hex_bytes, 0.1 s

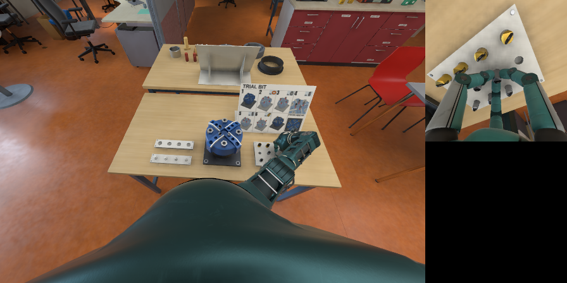R 380 736 382, 0 100 0, 39 -1 -92, 11, tips 0 -12 151, 14 8 152, -11 6 152. Camera 774, 0 85 53, 100 0 0

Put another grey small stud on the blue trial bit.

7F97FA777800800800FFF800800800800800800800800800
